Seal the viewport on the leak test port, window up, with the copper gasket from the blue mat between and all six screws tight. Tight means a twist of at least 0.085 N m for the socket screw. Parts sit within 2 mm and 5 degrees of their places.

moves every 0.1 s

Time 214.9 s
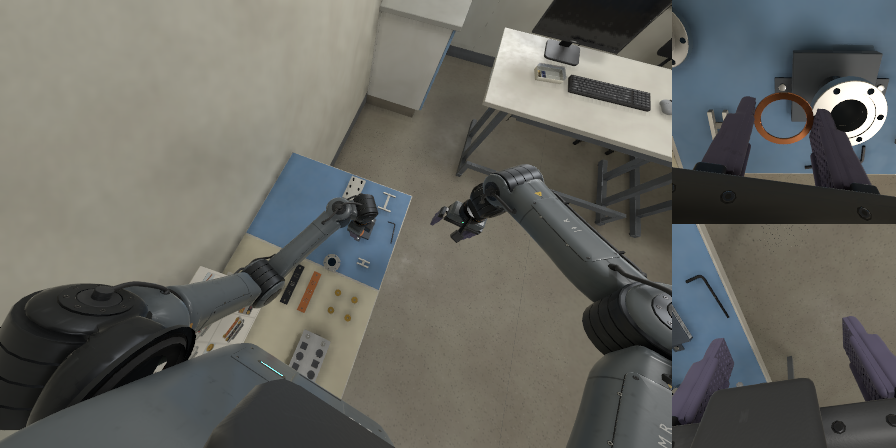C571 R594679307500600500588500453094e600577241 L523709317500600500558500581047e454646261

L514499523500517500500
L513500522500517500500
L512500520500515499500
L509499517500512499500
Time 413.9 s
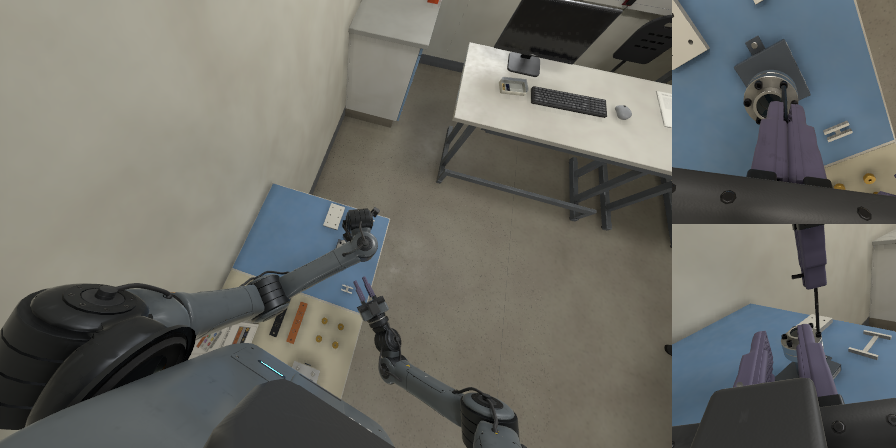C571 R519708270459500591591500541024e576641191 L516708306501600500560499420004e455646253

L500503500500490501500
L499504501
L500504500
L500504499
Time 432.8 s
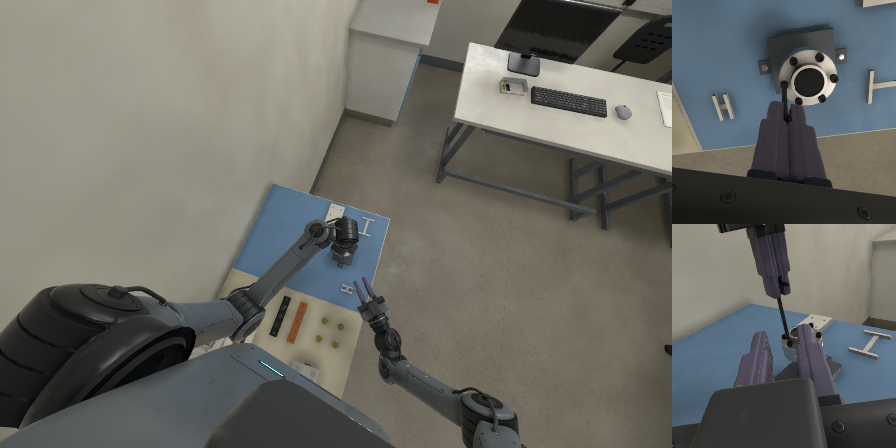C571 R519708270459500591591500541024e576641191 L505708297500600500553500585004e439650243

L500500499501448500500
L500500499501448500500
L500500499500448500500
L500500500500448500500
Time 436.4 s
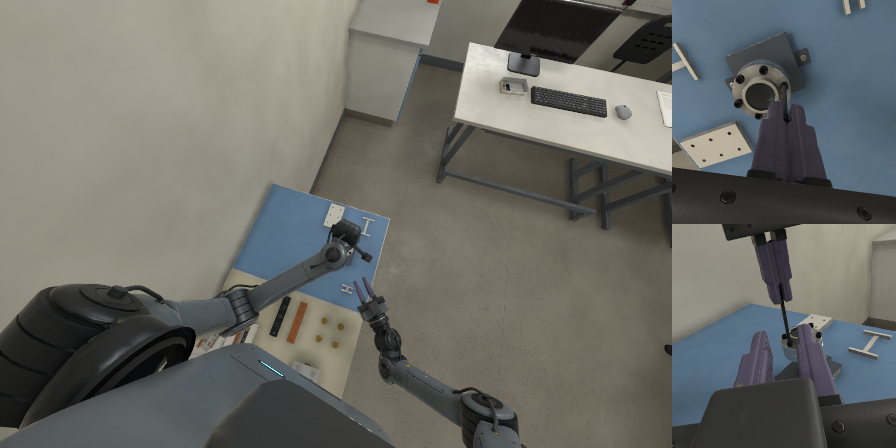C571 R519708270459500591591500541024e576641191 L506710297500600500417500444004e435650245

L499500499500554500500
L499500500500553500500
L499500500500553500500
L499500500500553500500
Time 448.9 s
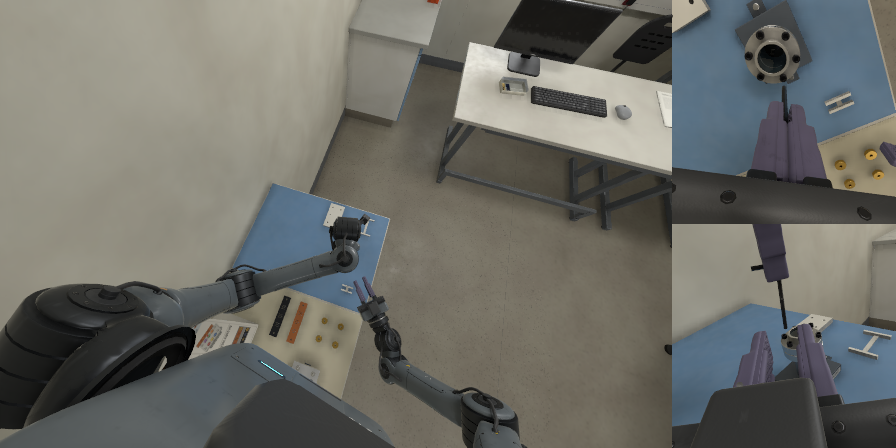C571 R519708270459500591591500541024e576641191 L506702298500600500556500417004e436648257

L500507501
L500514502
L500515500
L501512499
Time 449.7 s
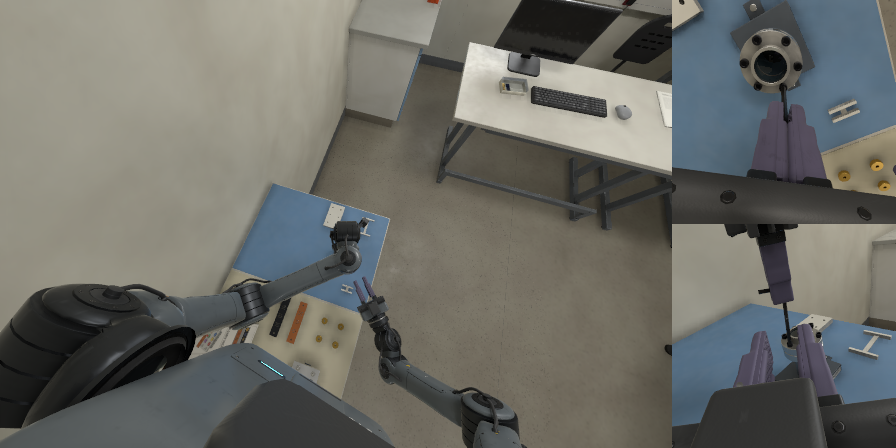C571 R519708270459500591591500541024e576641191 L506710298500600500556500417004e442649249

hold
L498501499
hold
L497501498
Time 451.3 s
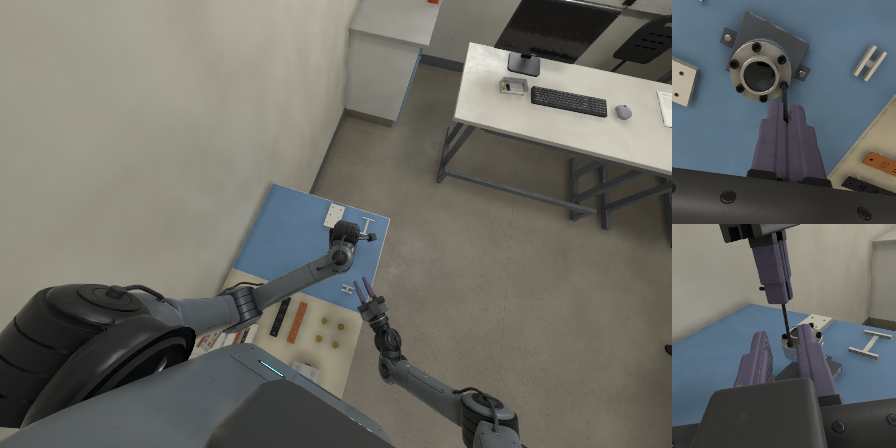C571 R519708270459500591591500541024e576641191 L506710297500600500494500400004e437650246

L500500500500554501500
L500500500500554500500
L499500500500554500500
L500500500500554500500
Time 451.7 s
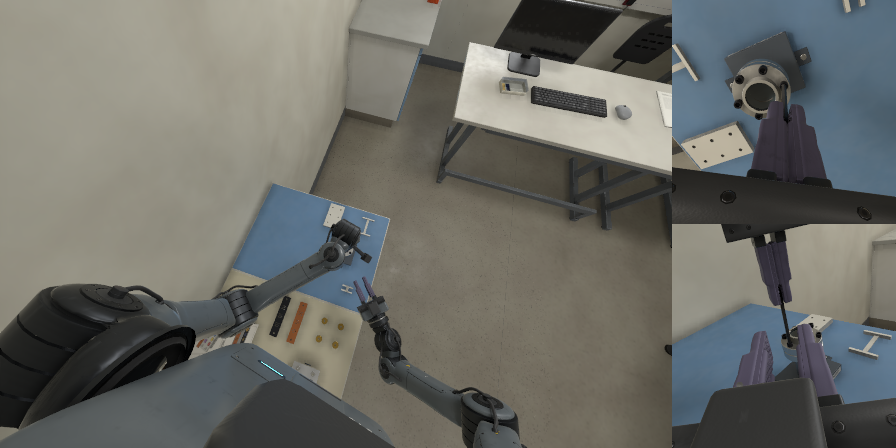C571 R519708270459500591591500541024e576641191 L506710297500600500422500438004e434650244

L500500500500554500500
L500500500500554500500
L499500500500554500500
L500500500500554500500
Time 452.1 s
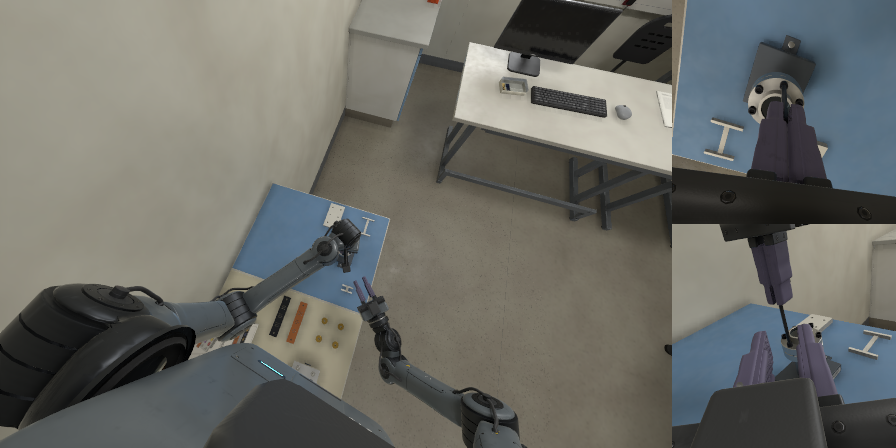C571 R519708270459500591591500541024e576641191 L506710297500600500403500526004e433650243

L500500500500554500500
L500500500500554501500
L500500500500554501500
L499500500500554500500
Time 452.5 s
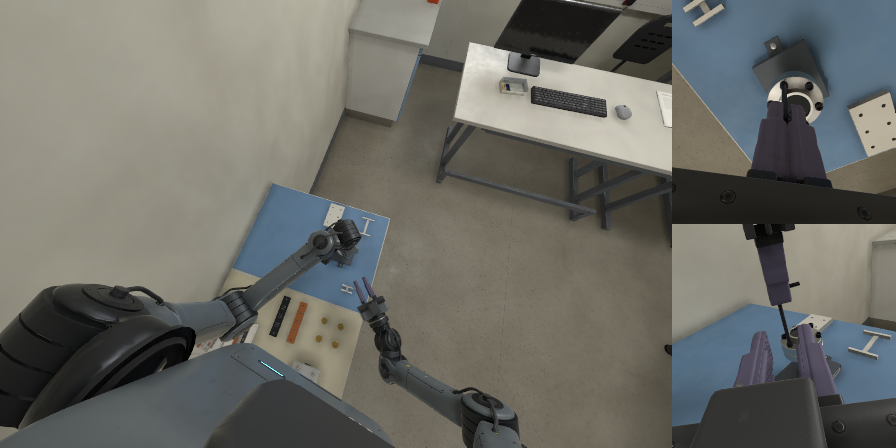C571 R519708270459500591591500541024e576641191 L506710297500600500454500589004e434650243

L499500500500554500500
L500500500500554500500
L500501501500554501500
L500500501500554501500
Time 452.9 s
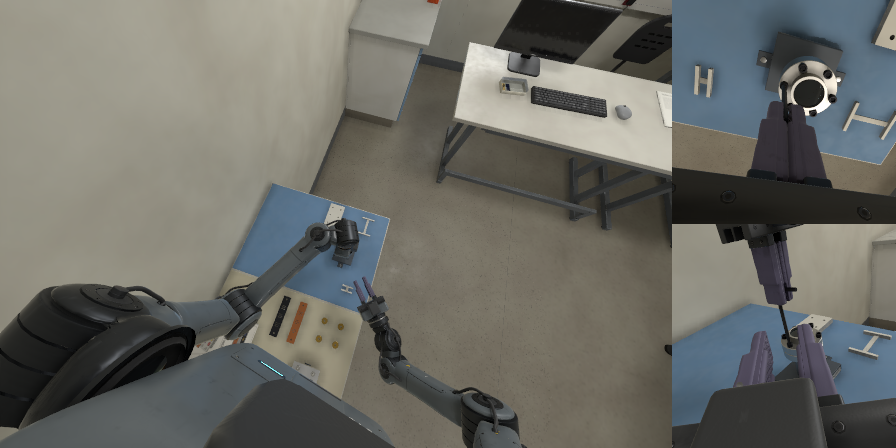C571 R519708270459500591591500541024e576641191 L506710297500600500535500594004e437650244

L500500500500554500500
L500500500500554500500e511498511
L500500500500554500500
L500500501500554501500e508498509
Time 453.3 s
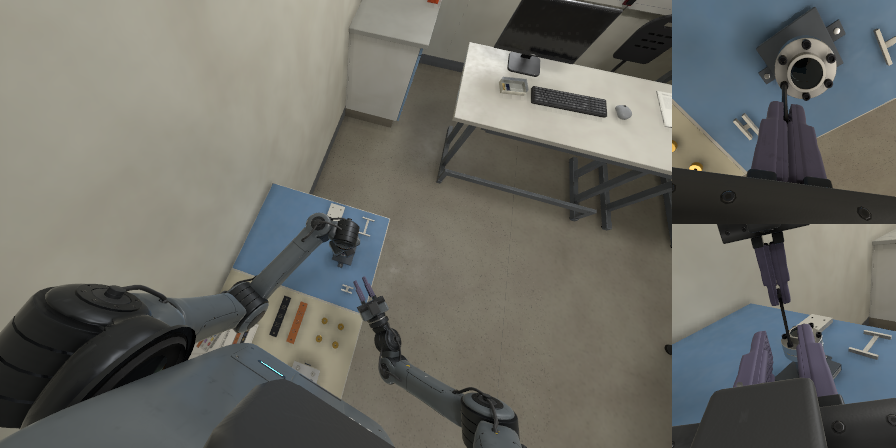C571 R519708270459500591591500541024e576641191 L506710297500600500593500537004e441649248

L500500501500553501500e502499504
L500500500500554500500e499500500
L499500500500554500500e499501500
L500500500500554500500e500500500
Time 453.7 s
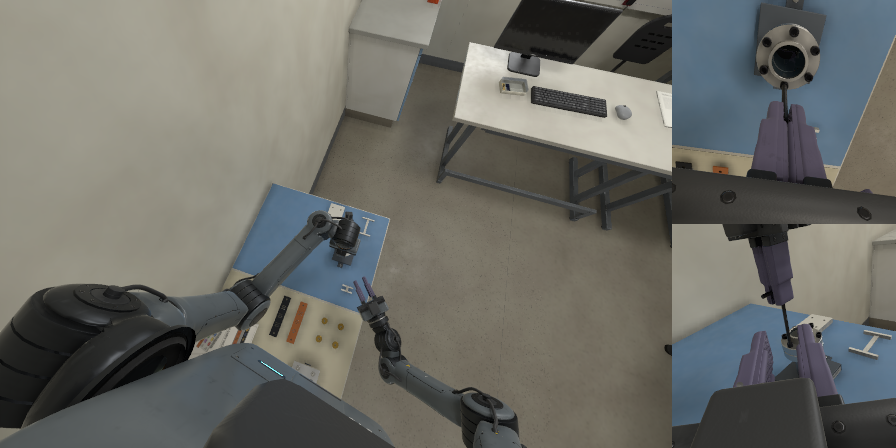C571 R519708270459500591591500541024e576641191 L506710297500600500594500466004e442649249

L500500500500550500500e500500499
L499497500
L499493500500497500500
L500494500500471501500
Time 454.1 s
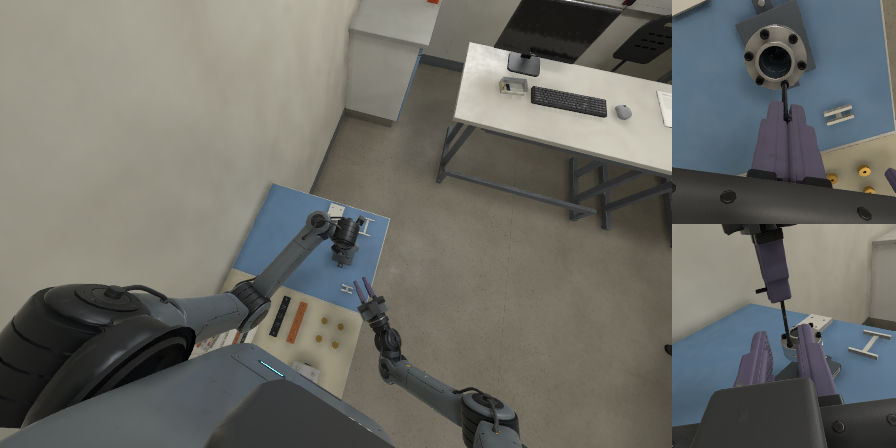C571 R519707270459500591591500541024e576641191 L505709297500600500567500426004e443649247

L501497500500453500500
L500498500500447500500
L499499500500446500500
L499499500501446500500
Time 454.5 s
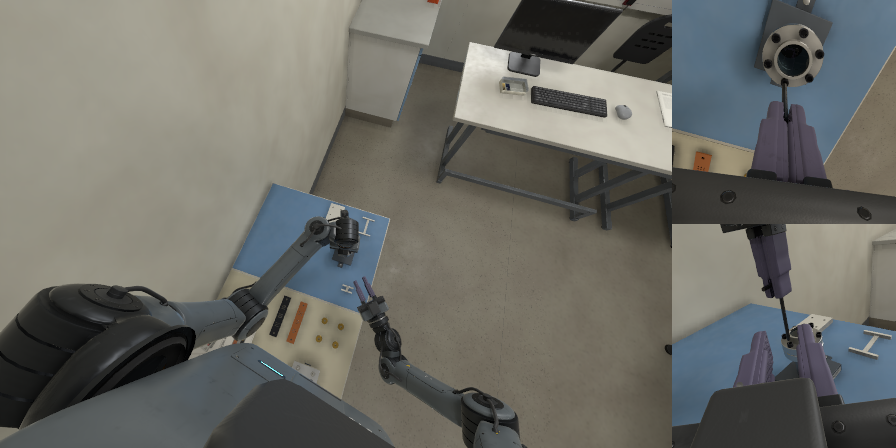C571 R519707270459500591591500541024e576641191 L506708297500600499599500483004e440650244

L499499500501446500500
L500498500500446500500
L500498500500446500500
L500499499500446500500
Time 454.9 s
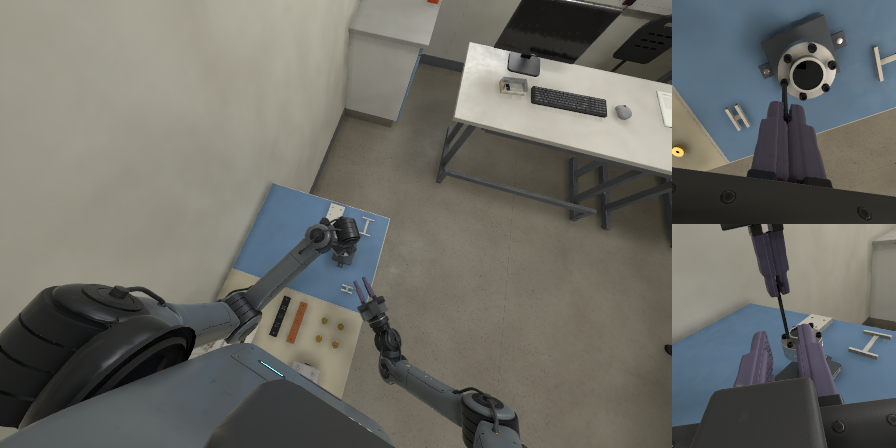C571 R519707270459500591591500541024e576641191 L505707297500600500572500569004e436650242

L500499500500449500500
L502496507500464500500
L504494515501479500500
L506492521500485500500
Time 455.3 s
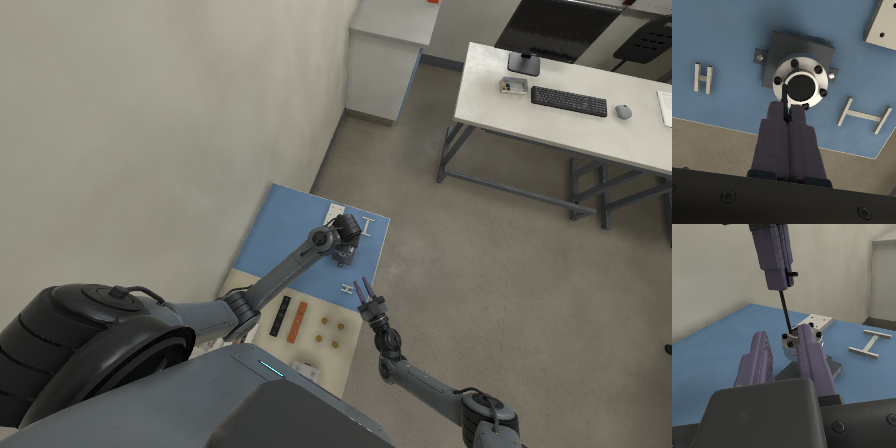C571 R519707270459500591591500541024e576641191 L506705301500600500523500597004e436650243

L505491522500486500500
L506491522500485500500
L506493522500485500500
L505495520500487500500
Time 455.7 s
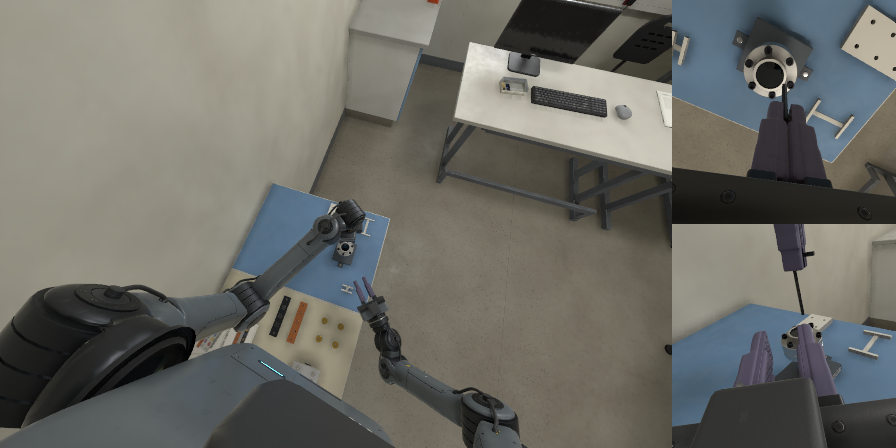C571 R519708270459500591591500541024e576641191 L509702310500600500501500600004e442649249

L504497517501485500500
L503499510501471500500
L501500503500455500500
L500500500500447500500
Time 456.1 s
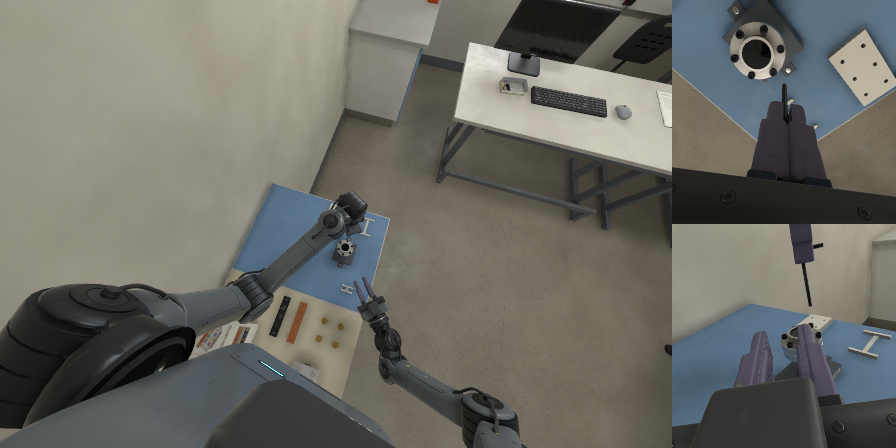C571 R519707270459500591591500541024e576641191 L510701315500600500466500594004e444648253

L500500499500446500500
L500500499500447500500
L501500500500447500500
L501500500500446500500
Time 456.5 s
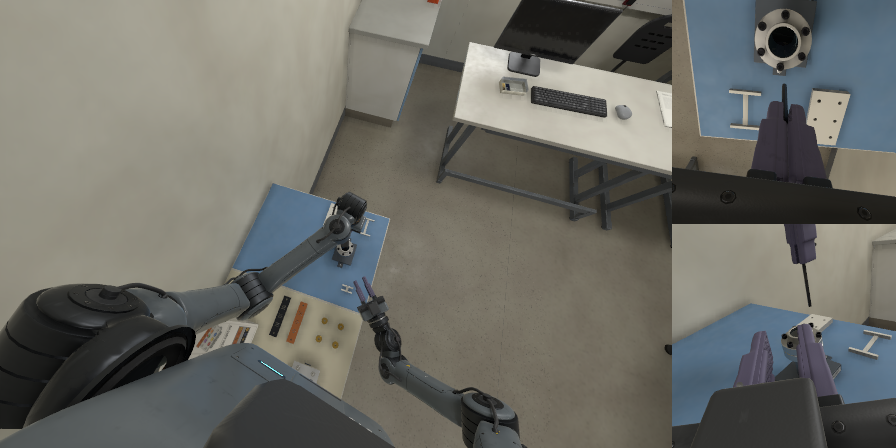C571 R519708270459500591591500541024e576641191 L510701315500600500404500529004e444648255

L500499500500446500500
L500500500500447500500
L500500500500447500500
L501500500500446500500
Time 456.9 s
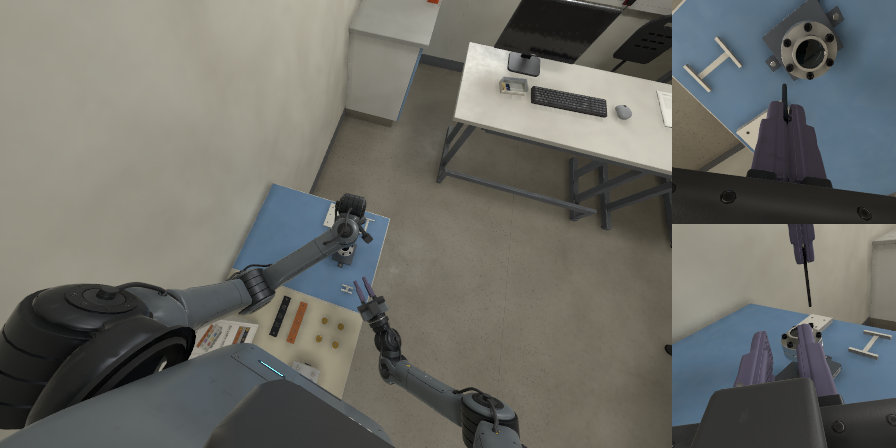C571 R519707270459500591591500541024e576641191 L510701315500600500414500450004e445647258

L501500501500446500500
L500500501499447500500
L500499501500446500500
L500500500500446501500e506496508
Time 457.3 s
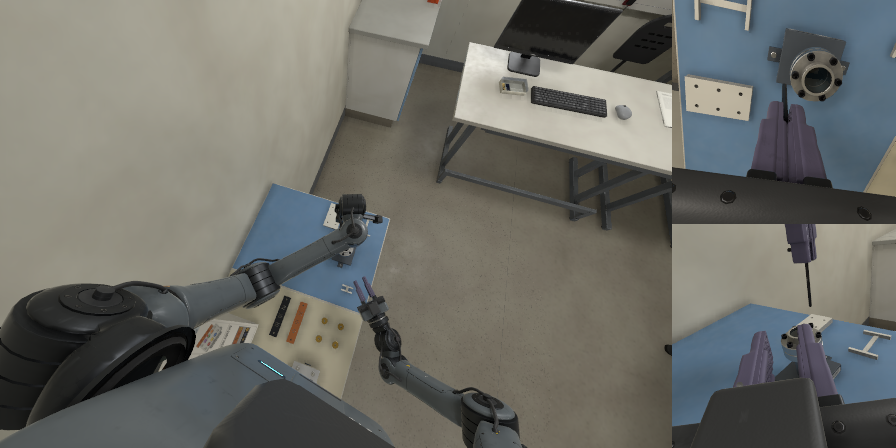C571 R519707270459500591591500541024e576641191 L510701315500600500479500402004e449646262

L500500500500446501500e503498504
L500500500500447500500e501500501
L500500500500450500500e500501499
L500500500500469500500
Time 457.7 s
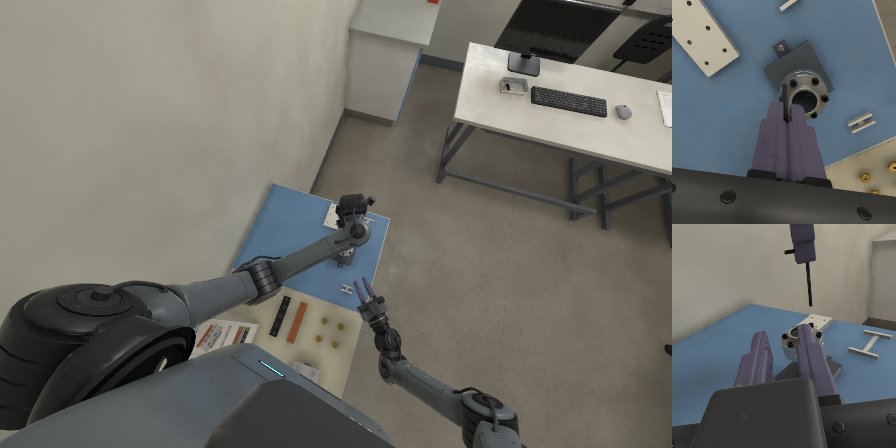C571 R519708270459500591591500541024e576641191 L510701315500600500555500417004e449645262

L500500500500489500500
hold
hold
L500507493500501500500
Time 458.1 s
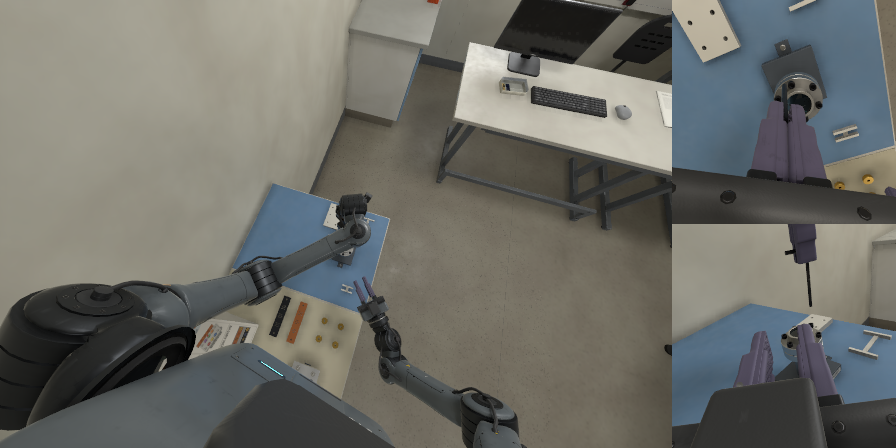C571 R519708270459500591591500541024e576641191 L510701315500600500563500423004e450645262

L501514487
L501515489500501500500
L500512497
L499509501
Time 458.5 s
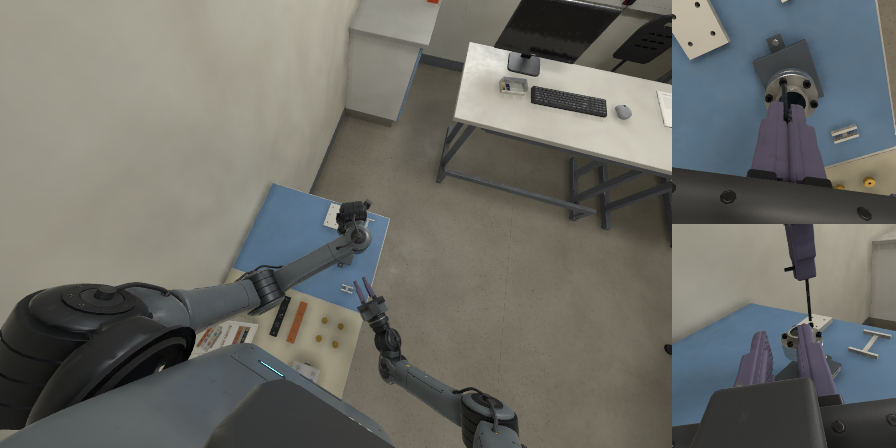C571 R519708270459500591591500541024e576641191 L511707311500600500562500422004e452646256

L500507499
L500504499
hold
hold
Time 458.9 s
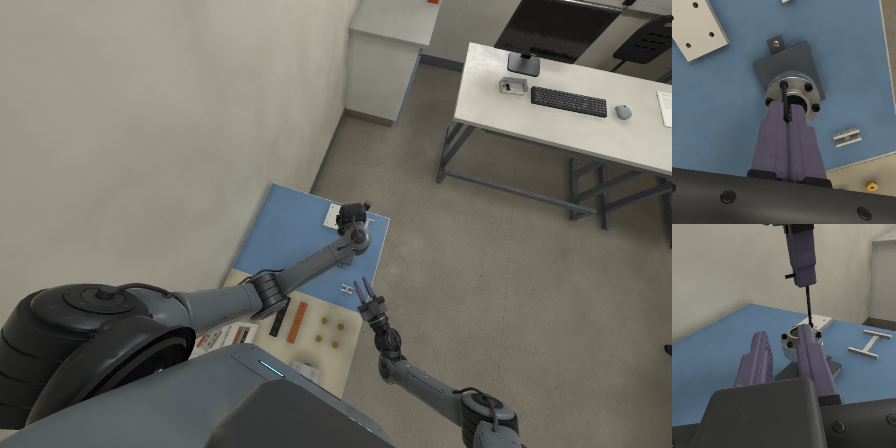C571 R519708270459500591591500541024e576641191 L510709311500600500562500422004e453646254

L500500500500523500500
L500500500500546500500
L499500500500553500500
L500500500500553500500
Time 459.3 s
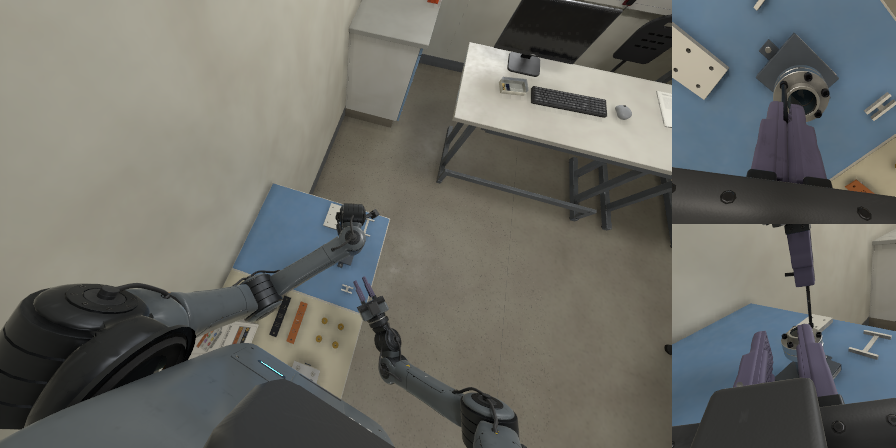C571 R519708270459500591591500541024e576641191 L510709311500600500513500401004e449647253

L500500500500554500500
L499500500500554500500
L499500500500553500500
L500500500500553501500
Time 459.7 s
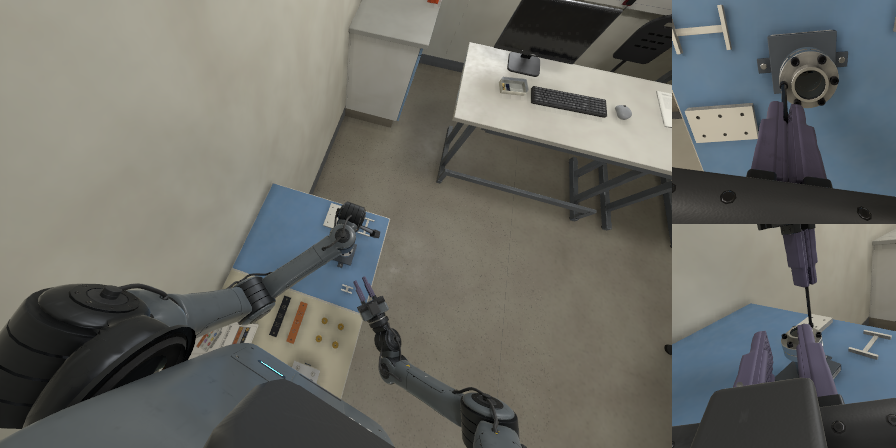C571 R519708270459500591591500541024e576641191 L510709311500600500436500423004e445648252

L500500501500554501500
L500500501500554500500
L499500501500553500500
L500501500501553500500
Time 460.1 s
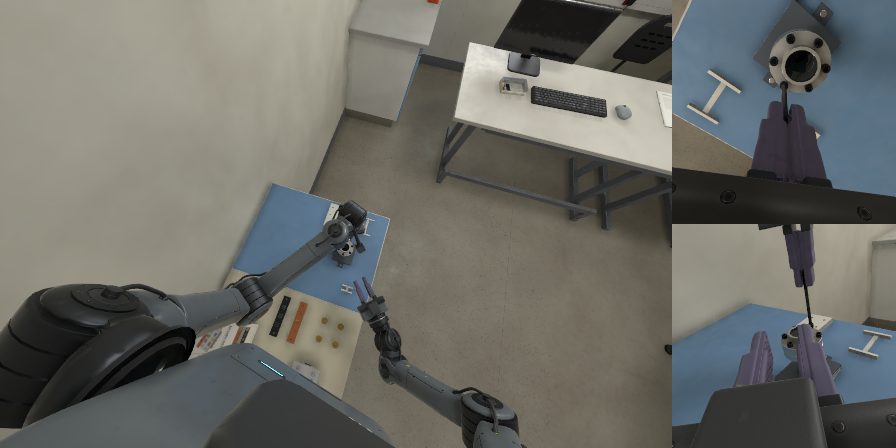C571 R519708270459500591591500541024e576641191 L511709311500600500400500495004e443649251

L500500501500553500500
L500500501500553500500
L500500500500553500500
L500500500501553500500
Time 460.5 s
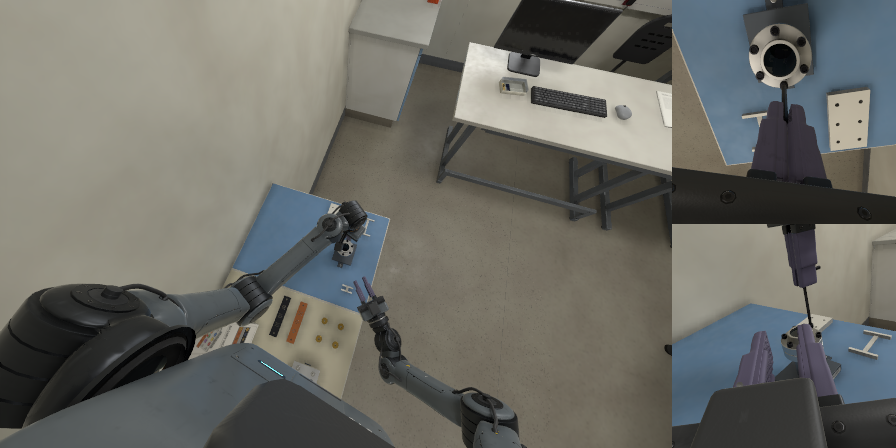C571 R519708270459500591591500541024e576641191 L511709311500600500428500570004e443649252

L500500501500553500500
L500500501500553500500
L500500501500553500500
L500500500500554500500
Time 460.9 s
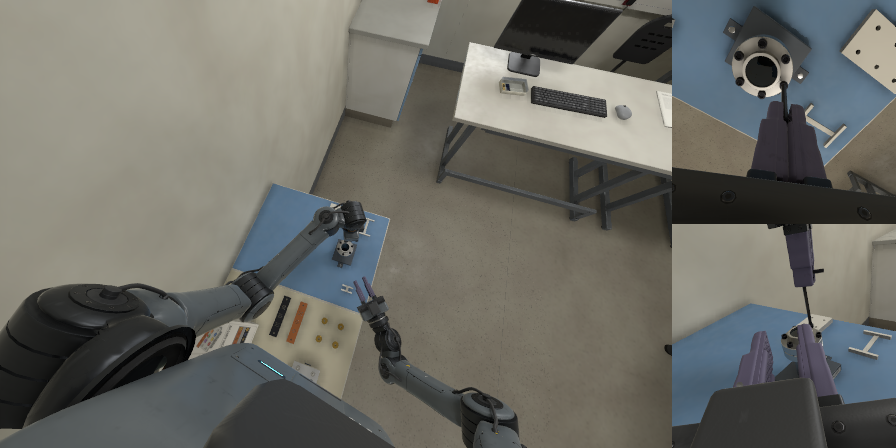C571 R519708270459500591591500541024e576641191 L510709311500600500492500600004e444648254

L500500500500554500500e506497513
L500500500500553500500
L500500501500553500500
L500500501500553500500
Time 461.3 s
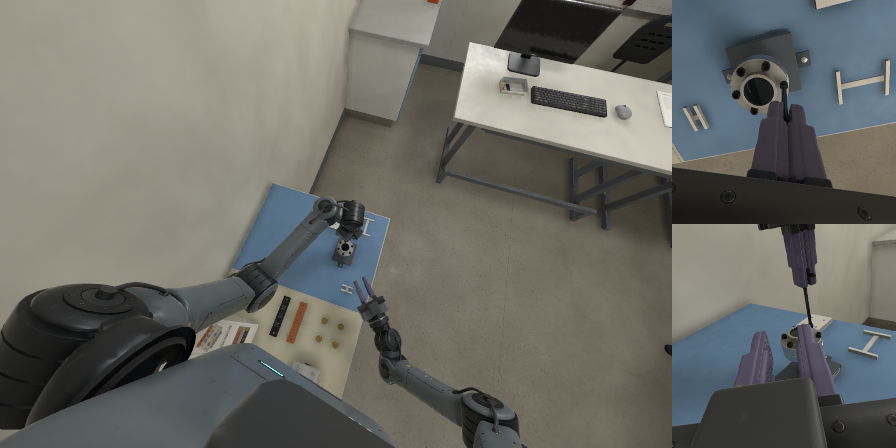C571 R519708270459500591591500541024e576641191 L510709311500600500575500566004e447646260

L500500500500553500500e502496513
L500500500500549501500e500498505
L500497500
L499493500500496500500e503503487
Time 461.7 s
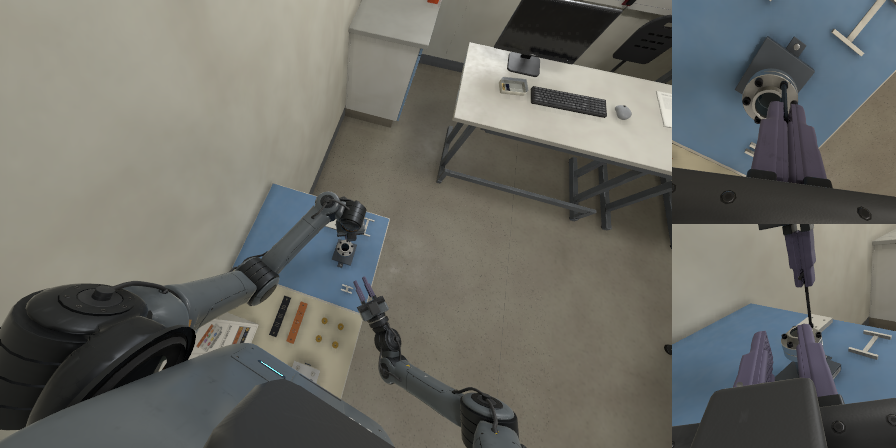C571 R519708270459500591591500541024e576641191 L510709311500600500600500509004e447645263

L500494500500471500500e501505483
L500499499500455500500e496505486
L500500500501449500500
L499500501501447500500
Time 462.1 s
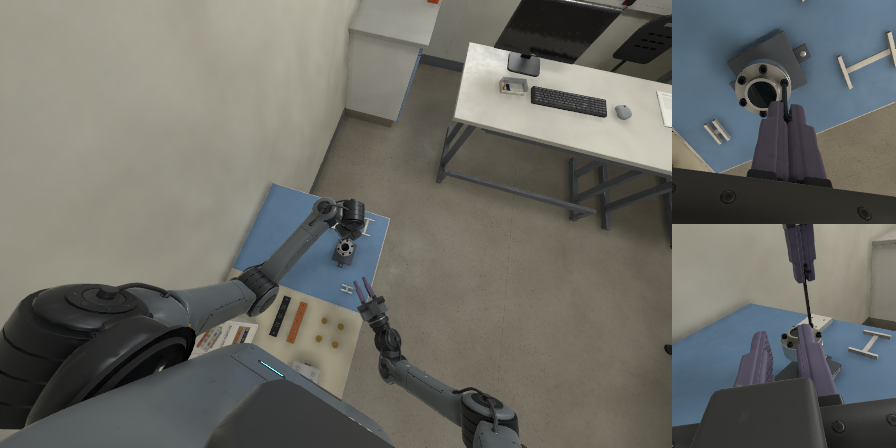C571 R519708270459500591591500541024e576641191 L510707311500600500578500563004e447647256

L500500500501447500500
L500500500500448500500
L500500500500448500500
L500500500500448500500
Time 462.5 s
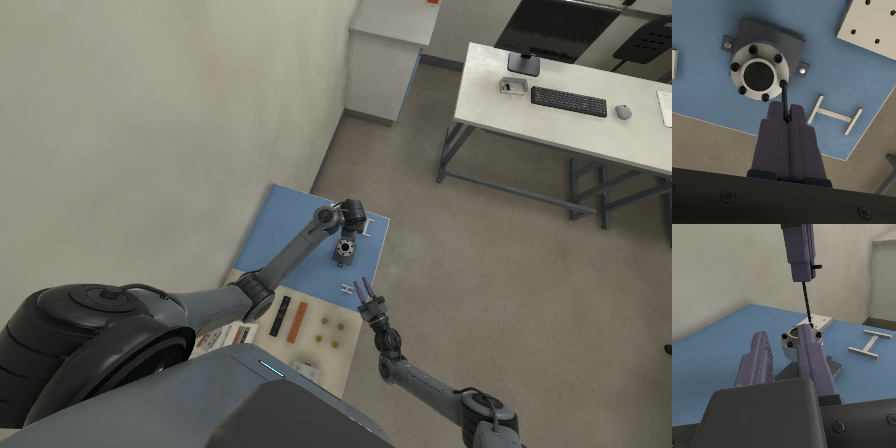C571 R519708270459500591591500541024e576641191 L510707312500600500508500600004e444648253

L500500499501448500500
L500499500501448500500
L500500500500448500500
L500500500500448500500
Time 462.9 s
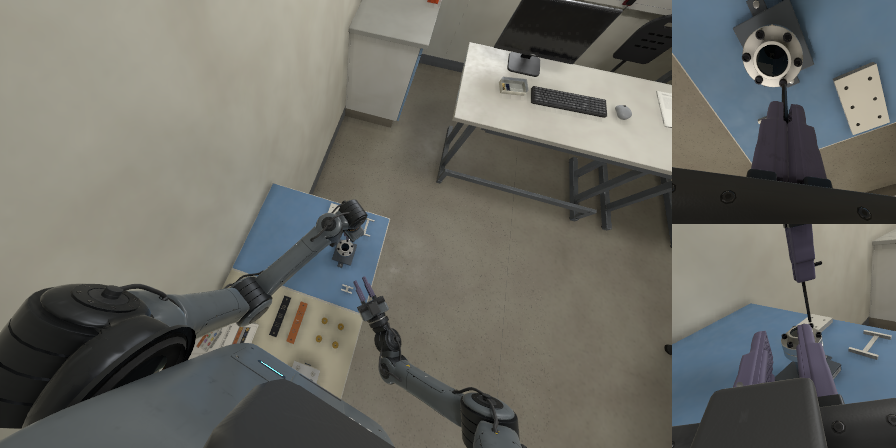C571 R519708270459500591591500541024e576641191 L510707311500600500441500581004e443649251

L500500500500448500500
L500500500500448500500
L501500500500448500500
L501500500500448500500
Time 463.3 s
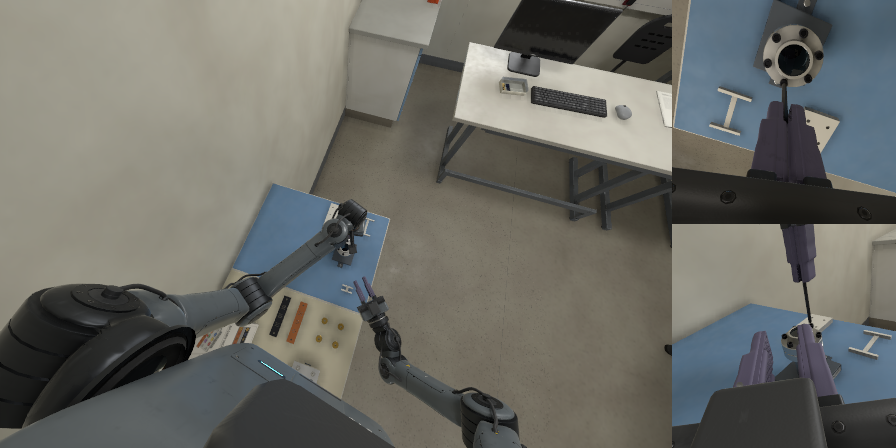C571 R519708270459500591591500541024e576641191 L510707311500600500401500514004e443649251

L500500500500447500500
L500500500500448501500
L500500500500448501500
L500500500501448500500
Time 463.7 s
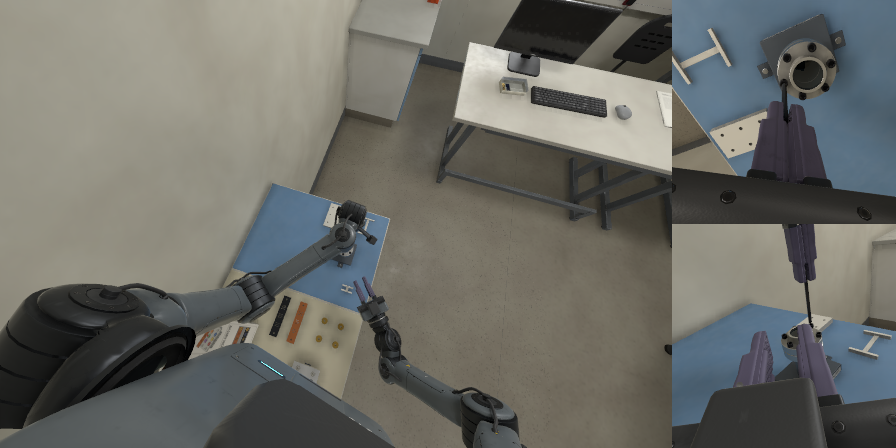C571 R519708270459500591591500541024e576641191 L511707311500600500428500431004e445648253

L500500500501448500500
L500499500500448500500
L501499501500448500500e508498505
L500500500500448500500
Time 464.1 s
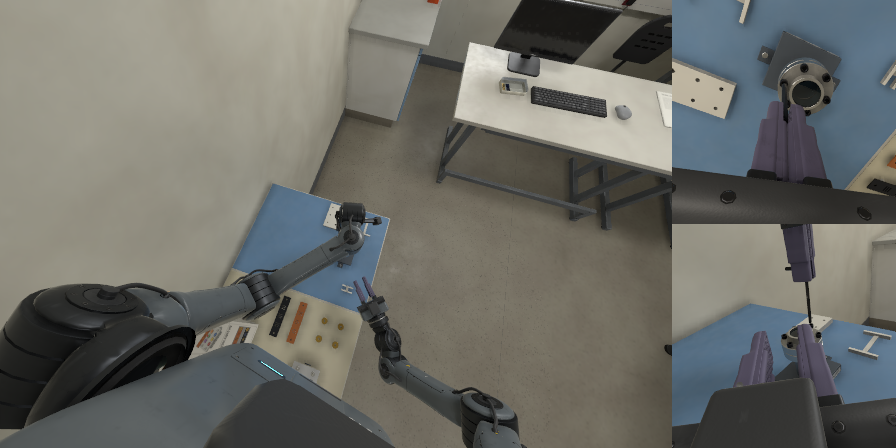C571 R519708270459500591591500541024e576641191 L511707311500600500500500400004e449647254

L500500500500447500500
L501500500500451501500
L500502500499471501500e506498502
L500503500500491500500
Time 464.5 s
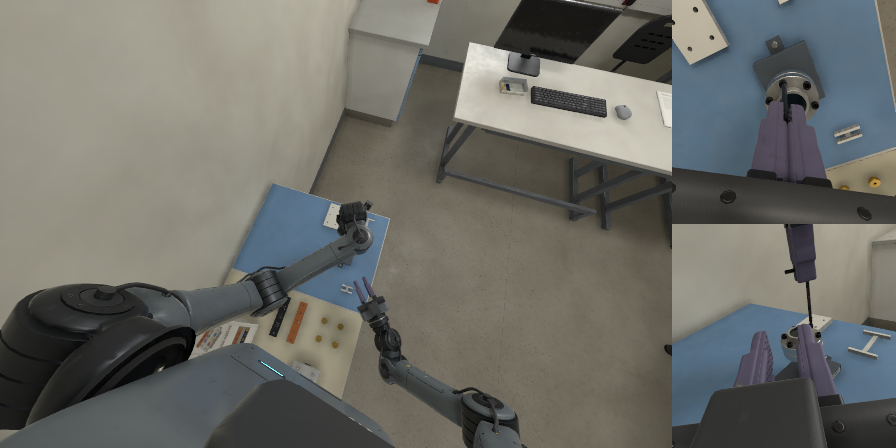C571 R519707270459500591591500541024e576641191 L511707311500600500561500421004e453646256

L498505500500499500500
L501505500500500500500
hold
hold
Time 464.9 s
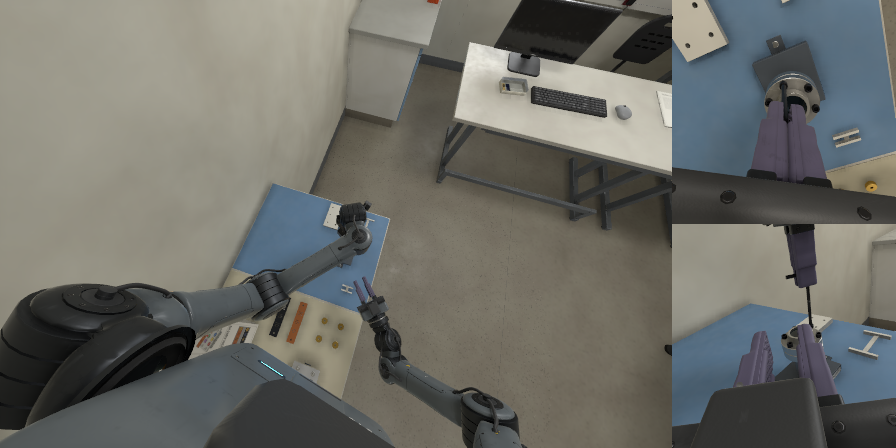C571 R519708270459500591591500541024e576641191 L511709311500600500563500422004e454646254

hold
L500500500500523500500
L500500500500546500500
L499500500500553500500
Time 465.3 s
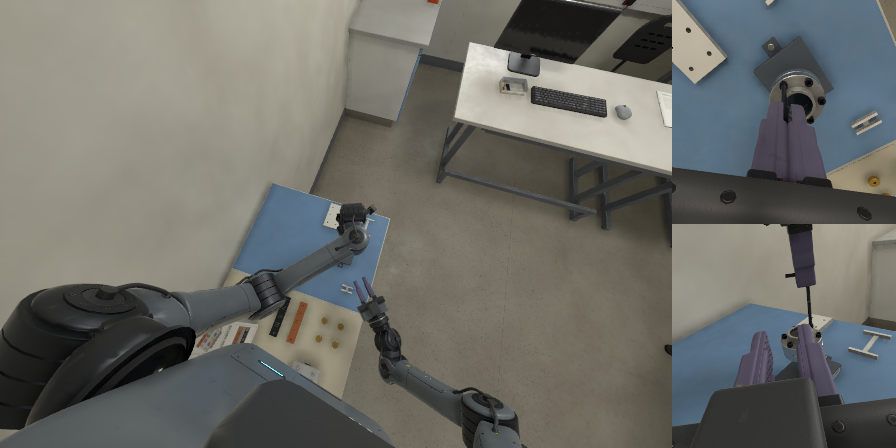C571 R519708270459500591591500541024e576641191 L511709311500600500533500405004e451647254

L499500500500554500500
L500500500500554500500
L500500500500554500500
L499500500500554500500
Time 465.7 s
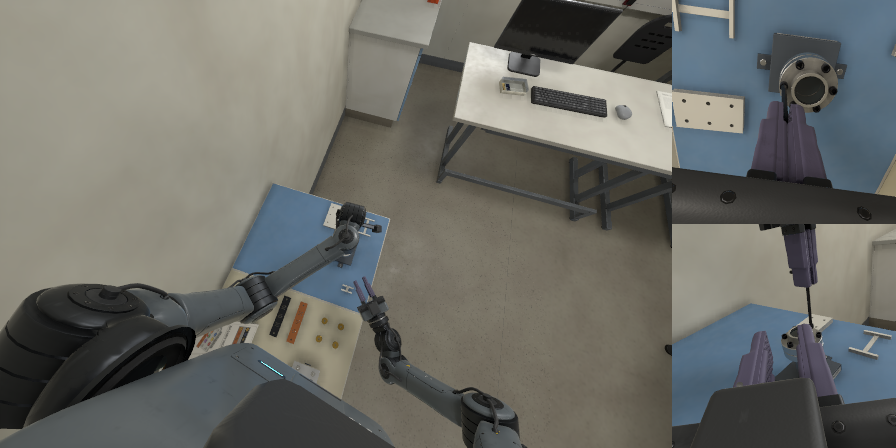C571 R519708270459500591591500541024e576641191 L511709311500600500462500407004e446648252

L499500500500553500500
L499500500500553500500
L500500500500553500500
L500500500500553500500
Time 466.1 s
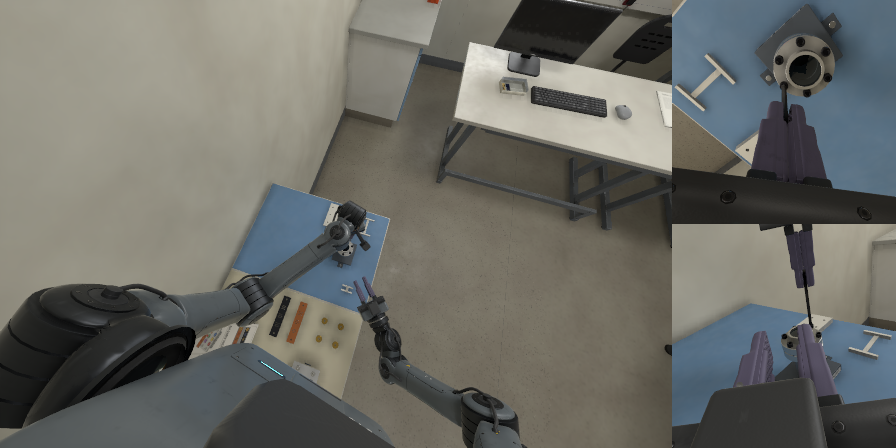C571 R519708270459500591591500541024e576641191 L511709311500600500406500465004e444649251

L500500500501553500500
L500500500501553500500
L500500501500554500500
L500500501500554500500
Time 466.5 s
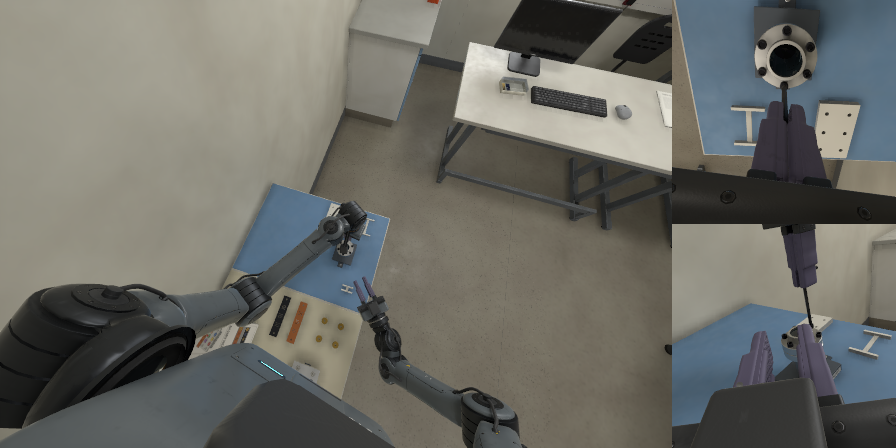C571 R519708270459500591591500541024e576641191 L510709311500600500410500544004e443649251

L500500501500553500500
L500500501501553500500
L500500501500553500500
L500500501500553500500
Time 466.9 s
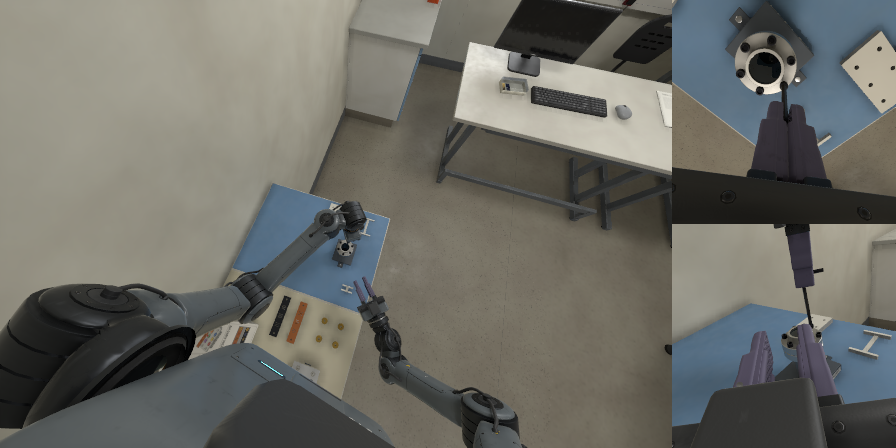C571 R519708270459500591591500541024e576641191 L510709311500600500472500596004e444648253

L500500501500554500500
L500500500500553500500e505496514
L500500500500553500500
L500501501500553500500
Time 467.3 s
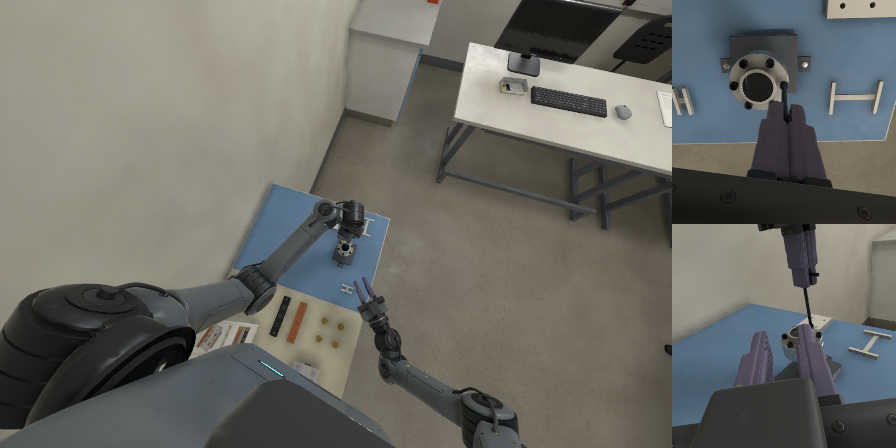C571 R519708270459500591591500541024e576641191 L510710311500600500560500580004e446647259

L500501501500553500500
L500500500500553500500e502497512
L500500500500549500500e500500504
L500497500
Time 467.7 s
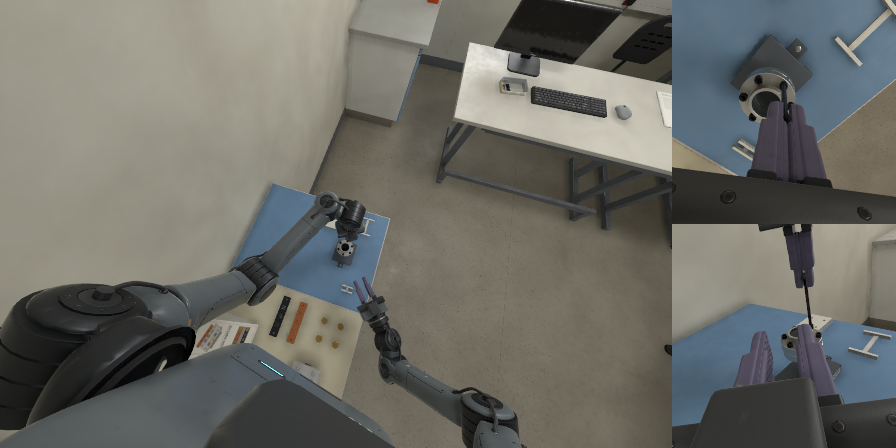C571 R519708270459500591591500541024e576641191 L510709311500600500599500514004e447645263

L500493500501497500500e503503488
L500494500501471500500e500504483
L499499499500455500500
L500500500500449500500
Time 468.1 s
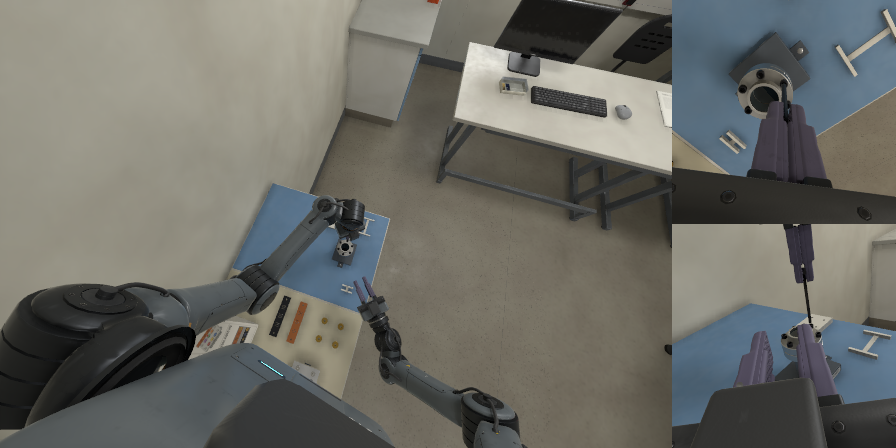C571 R519707270459500591591500541024e576641191 L510707311500600500593500538004e447647258

L500500500500447500500
L500500500500447500500
L499500499500448500500
L500500500501448500500
